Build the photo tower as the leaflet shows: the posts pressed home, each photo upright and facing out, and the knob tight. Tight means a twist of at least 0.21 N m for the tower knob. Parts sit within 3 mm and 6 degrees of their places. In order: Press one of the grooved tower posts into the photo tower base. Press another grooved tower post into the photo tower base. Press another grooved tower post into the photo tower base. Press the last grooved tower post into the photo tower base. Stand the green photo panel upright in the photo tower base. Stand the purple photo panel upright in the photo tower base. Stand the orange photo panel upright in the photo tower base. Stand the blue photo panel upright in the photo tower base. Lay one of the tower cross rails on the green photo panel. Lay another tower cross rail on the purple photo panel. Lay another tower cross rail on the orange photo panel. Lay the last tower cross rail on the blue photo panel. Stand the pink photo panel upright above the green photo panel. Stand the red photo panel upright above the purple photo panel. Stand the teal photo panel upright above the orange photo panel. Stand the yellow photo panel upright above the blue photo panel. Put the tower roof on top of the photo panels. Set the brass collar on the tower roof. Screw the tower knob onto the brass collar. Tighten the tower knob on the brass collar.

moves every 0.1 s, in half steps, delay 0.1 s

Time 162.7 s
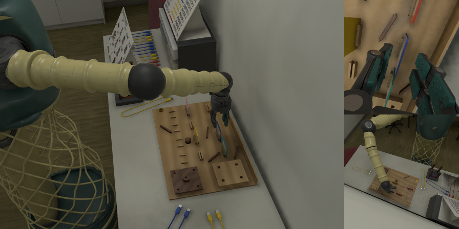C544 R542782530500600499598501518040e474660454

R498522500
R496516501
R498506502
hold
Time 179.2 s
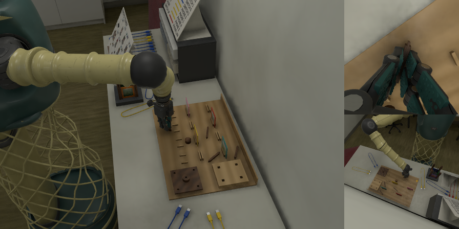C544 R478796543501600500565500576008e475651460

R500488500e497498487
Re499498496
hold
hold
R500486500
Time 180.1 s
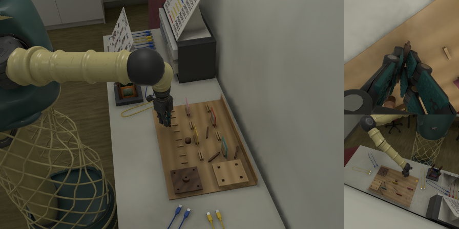C544 R478789544501600500564500576008e474646458

R467442556502482502500e502468529
R456442566500480502500e504468544
R451438573501478504500e503468548
R449436572501476504500e501466548
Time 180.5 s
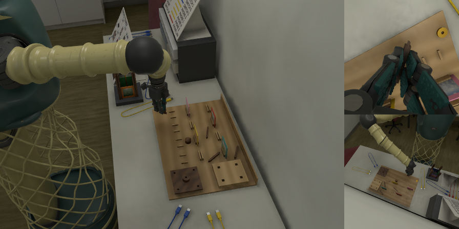C544 R471776555499600501555500584008e474639464

R451434573502476502500e501464549
R449436570502476502500e499464547
R449438572501476504500e499468549
R448440574501476504500e500476555
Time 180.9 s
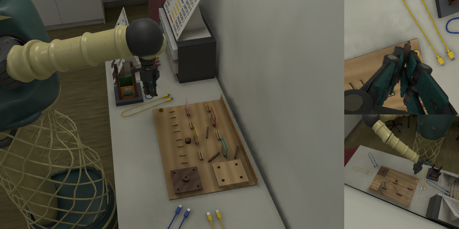C544 R458760572497600501537500593008e474629478

R449442579501476504500e499474559
R448444576501478504500e497474559
R448440574501478504500e495478556
R449432572501476504500e494478552
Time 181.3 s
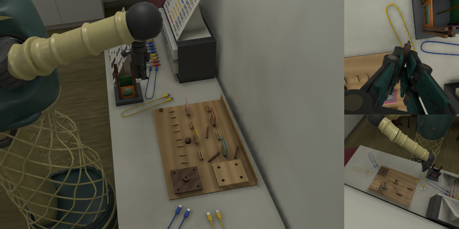C544 R447747588494600501520500598008e473623491

R449430568501476504500
R449430570501476504500
R451436573501476504500e489480559
R446454576501478504500e491492568
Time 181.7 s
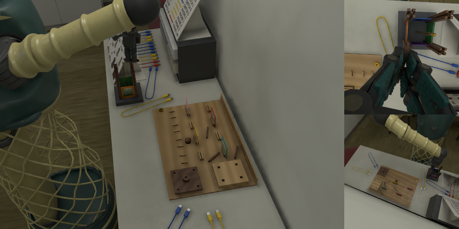C544 R436732604492600500501500600008e470617504

R443478577501478504500e494508579
R451508569499480504500e498522580
R462534557500484502500e500534572
R475554537502488502500
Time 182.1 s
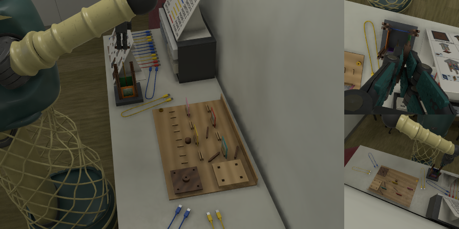C544 R425730619489599497485501599008e469621521

R487562522502492502500
R494570507
R498574502e507540524
R500562502e506536518
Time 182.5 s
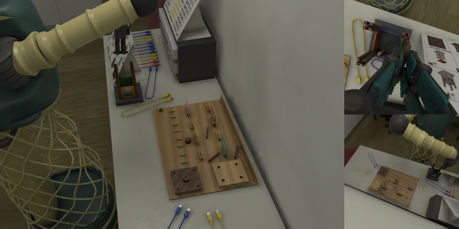C544 R422744623488599497480501598008e470630528

R501540504e503522513
R500518502e503512505
hold
hold
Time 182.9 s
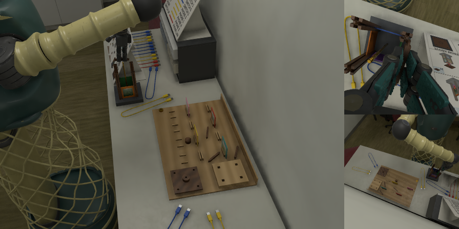C544 R422752624488599497481500598008e471634530

hold
R502508500500500498500
R504518499
R502520498
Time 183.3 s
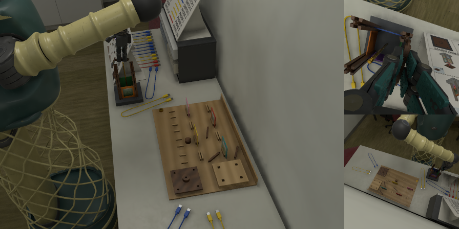C544 R422752624488599498481500598008e471634530

R502518498
R502514498
R500512498500498498500
R500508500501498496500
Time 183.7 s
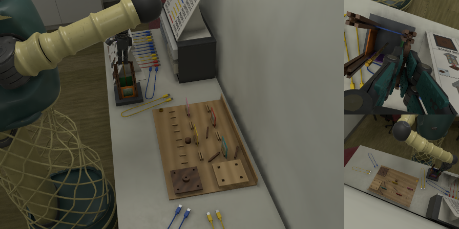C544 R423756624489599498481500598008e471635531

R502504500501500494500
R500502500502502490500
R500502500503500486500e488480518
R498502500501500486500
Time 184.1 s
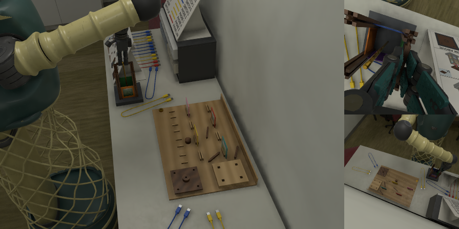C544 R423757624493600499480500598008e470634533

R498500500500500490500
R498500500501500494500
hold
hold
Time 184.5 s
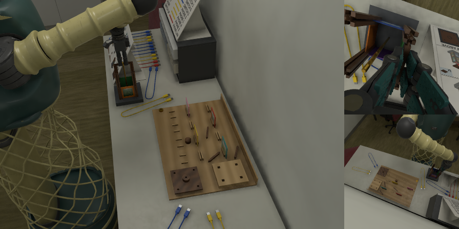C544 R422758623501600500480500598008e468630537

hold
R500512500
R500528500498500500500
R500544500496500499500e501530521
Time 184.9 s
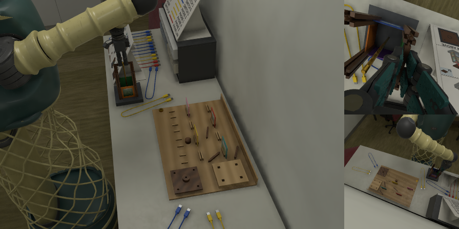C544 R422760623501600500480500598008e468631538

R500554498494500499500e500538529
R502558498492500498500e500538529
R504556499494500499500e498536528
R502548498e500530518
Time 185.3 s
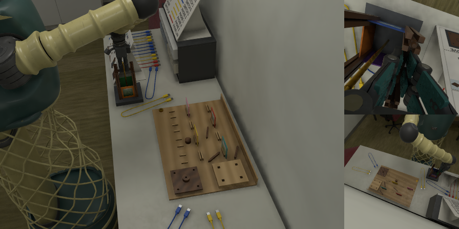C544 R422771624501600496480505598008e467640544

R502538498e499522514
R500528498e500518510
R500518498e501514504
R500510498
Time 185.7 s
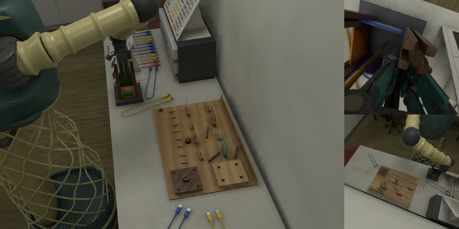C544 R422778624501600495480505598008e468644546

hold
hold
R500504498498500500514
hold
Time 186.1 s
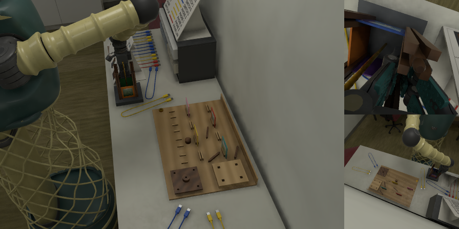C544 R422779624502600495480505598009e467644546

hold
hold
R500490502
R500478502
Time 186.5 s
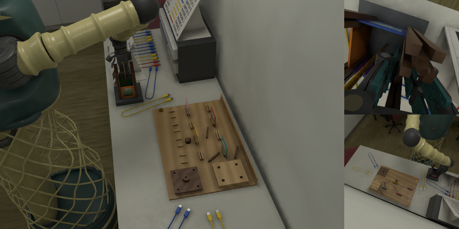C544 R422779623502600494480506598022e467644546

R500456500
R500430500e499454477
R500410500e499446469
R500402502e495440468
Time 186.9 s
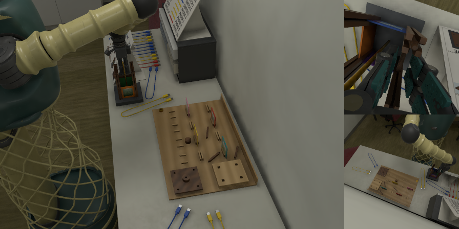C544 R423765624502600495480505598022e467634542

R498398502e493436466
R496394499e492436463
R501400496500500500518e492442461
R506416493500504500500e492452463
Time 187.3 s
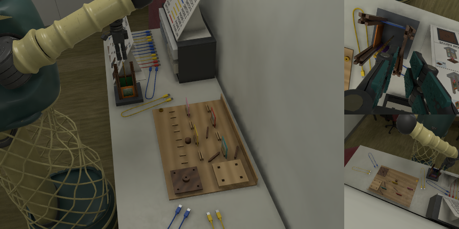C544 R422742623502600495480505598025e465621534

R515432487500510502500e495462460
R526446477500516502500e501470453
R542462467500524500500e505476442
R558480454500530500500e509486434
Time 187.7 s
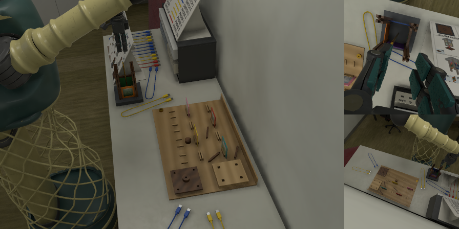C544 R428730619501600495492505600040e465613523

R566500443500534500500e512494429
R568518437500536500500e514502431
R570530438500538500500e513510433
R577530440500538500500e511512433
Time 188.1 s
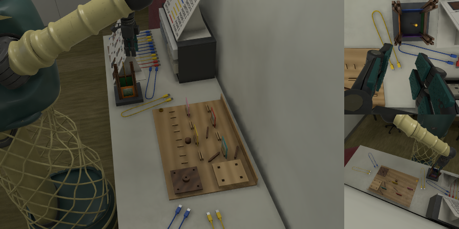C544 R443733606500600496520504598040e468613508

R581528441500536500500e511512433
R579530440500536498500e510514437
R574530437500536498500
R572526436500536498500
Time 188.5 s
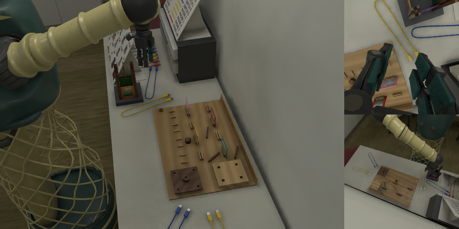C544 R461740592499600497546504589040e470617493

R574524437500538498500e502512439
R574526437500538498500e504518439
R575528439500536498500e502518447
R575528443500536498500e500514455
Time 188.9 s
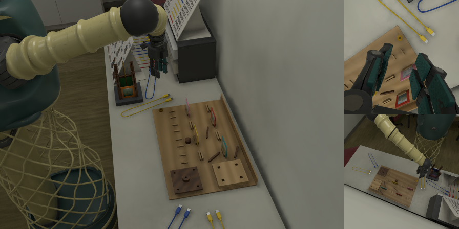C544 R475744580499600498567503574040e471619483

R572528445500536498500e500516455
R573526441500536498500e500518455
R574528435500536498500e500522455
R576532435500538498500e500524457
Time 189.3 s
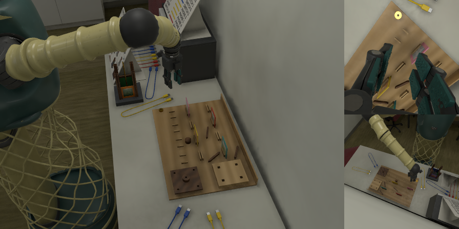C544 R494751566499600499586502550040e471625470

R578534438500538498500
R573534441500536498500
R571532440500536498500e500524471
R570530438500536498500e501528469
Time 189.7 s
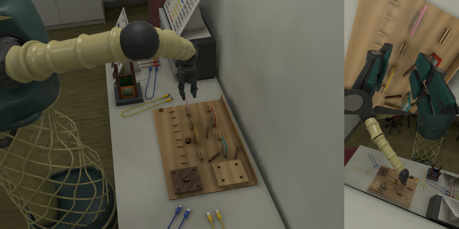C544 R511759552499600500597501524040e471631463

R570528436500536498500e500524473
R570526438498536498500e501524480
R559532448498530498500
R541538462500524498500
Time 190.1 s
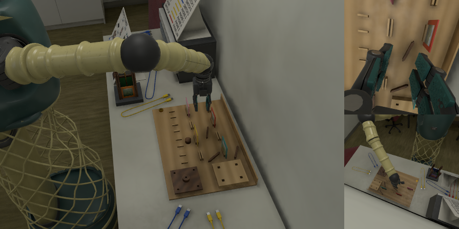C544 R526766539499600500600501498040e472637458

R528548478500518498500
R517556489498510498500
R509554498498506498500e511532515
R502544500500502500500
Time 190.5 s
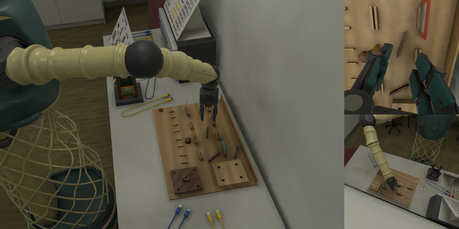C544 R530777535500600500599500488040e474644460

R500526500
R498510502
R498500502
hold
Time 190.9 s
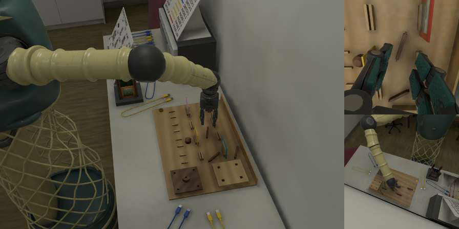C544 R530781535500600500599500488040e475646461

hold
R500508502500500500492
R500520502
R498538502500502500500
